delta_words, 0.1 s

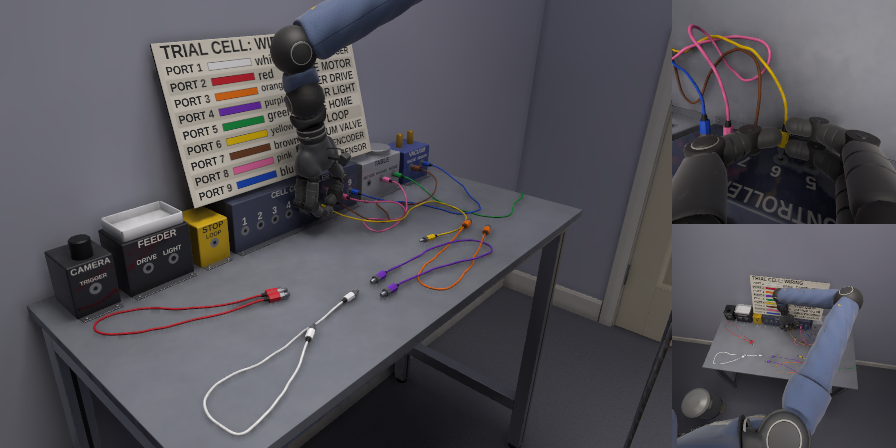R -19 462 1101, 16 97 19, -60 24 -76, 3, tips 0 -14 159, 15 11 161, -15 12 161. Camera 505, 0 41 91, 100 0 0

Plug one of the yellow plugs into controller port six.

R left 5 up 1 away 3 tipaway 0 close 3t500517488i500486491m500484491
